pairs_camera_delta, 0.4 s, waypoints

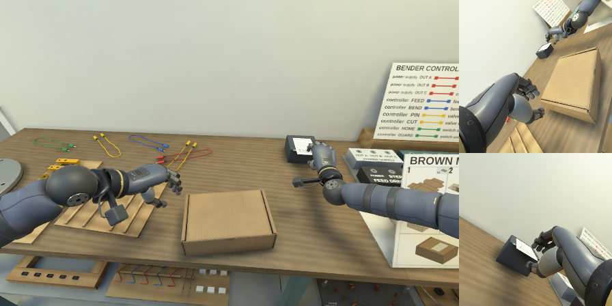R 303 12 779, 7 4 100, 5 -100 4, 32, tips 15 23 124, 21 70 125, 4 71 125, -12 71 122, -27 73 109. L -157 115 546, 21 62 76, -64 67 -37, 29, tips 15 -25 125, 21 -69 125, 4 -69 125, -12 -70 122, -27 -72 109. Base. Camera 1456, 0 -79 -61

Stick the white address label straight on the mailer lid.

R: position x=+3 y=-14 z=+42 grip=+1 thumb thumb_x=+0 thumb_y=+0 thumb_z=+0 index index_x=+0 index_y=-1 index_z=+0 little little_x=+0 little_y=+0 little_z=+0 | L: position x=+0 y=+0 z=+1 rotation rx=-0.1 ry=+0.0 rz=+0.0 grip=+1 thumb thumb_x=+0 thumb_y=+0 thumb_z=+0 index index_x=+0 index_y=+0 index_z=+0 middle middle_x=+0 middle_y=+0 middle_z=+0 ring ring_x=+0 ring_y=+0 ring_z=+0 little little_x=+0 little_y=+0 little_z=+0 | base forward=+0 left=+0 turn_left=+0.0
